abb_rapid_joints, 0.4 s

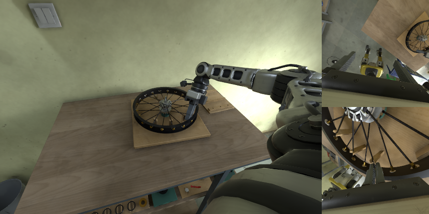R joints 50 75 -61 74 111 -88 -19, 382 -437 78, -13 48 -87, 19 -85 -49, 4. L joints 135 12 -91 63 -52 115 -120, 400 48 510, 0 0 -100, 0 -100 0, 110. Torso joints 483. Base. Head -39 39. Camera 106 -55 507, 60 -49 -63, -63 -77 0
T_ROB_R: MoveAbsJ [50.2,74.8,-61.3,74.4,111.4,-87.8,-19.1], vmax, fine, tool0;
T_ROB_R: g_MoveTo 4.4;
T_ROB_L: MoveAbsJ [134.9,11.5,-91.0,63.3,-51.8,115.1,-119.7], vmax, fine, tool0;
T_ROB_L: g_MoveTo 110.0;
Set_torso [482.8];
Set_base [0.0,0.0,0.0];
Set_head [-39.3,39.0];

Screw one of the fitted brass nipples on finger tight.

T_ROB_R: MoveAbsJ [51.6,78.4,-62.7,90.9,94.2,-82.1,-0.2], vmax, fine, tool0;
T_ROB_R: g_MoveTo 19.4;
T_ROB_L: MoveAbsJ [134.8,11.4,-91.1,63.1,-51.8,115.1,-119.8], vmax, fine, tool0;
Set_head [-39.2,39.0];
